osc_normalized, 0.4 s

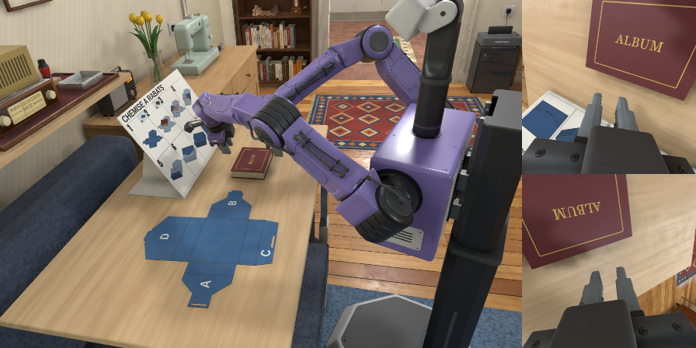R 487 -44 70, 18 -43 -88, 30 -83 47, 22. L 652 15 70, 14 -45 -88, -30 83 -47, 22. Base. Camera -86 893 685, 48 -69 -54, -84 -53 -7

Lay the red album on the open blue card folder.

[0.032, 0.031, -0.192, 0.000, 0.000, 0.000, 0.53, -0.001, 0.025, -0.190, 0.014, -0.003, -0.014, 0.53, 0.000, 0.000, 0.000]
